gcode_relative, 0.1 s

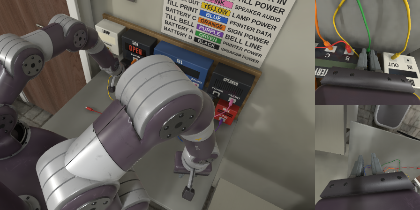R 271 -281 206, 13 6 -99, -43 90 0, 24. L 630 175 64, 54 0 -84, 0 100 0, 11. Base. Camera -50 -307 896, 57 26 -78, 48 -87 6

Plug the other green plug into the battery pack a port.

T1 G91 G1 X-0.4 Y0.1 Z0.2
T2 G91 G1 X-0.3 Y-0.2 Z0.4 A0.0 B0.0 C0.0 S21.8
